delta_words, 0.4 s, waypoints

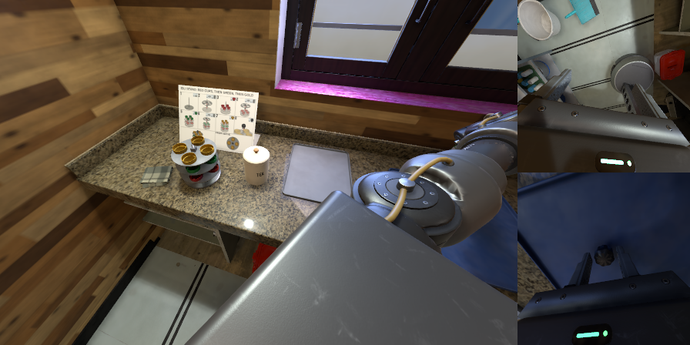R 718 568 432, 0 100 0, 95 0 -31, 45. L -531 360 -183, 0 100 0, 73 0 68, 110. Base. Head -43 47. Camera 602, 0 73 68, 100 0 0

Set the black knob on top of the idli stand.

R down 2 away 1 tipaway 0 L right 0 B500500500 E501500
